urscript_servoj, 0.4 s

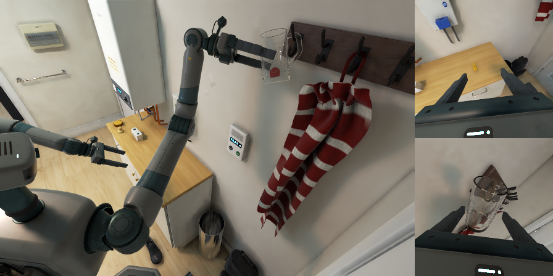R joints 99 11 5 73 -94 -92 155, 495 -623 903, -25 -96 -14, -82 13 56, 112. L joints 108 44 -125 131 37 -25 -119, 557 51 285, 38 -66 -64, -86 -50 0, 100. Torso joints 852. Camera -157 -482 1099, 77 6 -64, 10 -99 3
servoj([1.7292, 0.1879, 0.0894, 1.2742, -1.6474, -1.6013, 2.6982]) # right
rq_move(32) # right
servoj([1.8849, 0.7747, -2.1859, 2.2798, 0.6522, -0.4277, -2.0824]) # left
rq_move(55) # left
set_torso([0.852])

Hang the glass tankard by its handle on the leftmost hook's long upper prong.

servoj([1.6923, 0.0738, 0.0121, 1.4197, -1.7494, -1.6940, 2.5830]) # right
servoj([1.8852, 0.7752, -2.1855, 2.2809, 0.6520, -0.4285, -2.0821]) # left
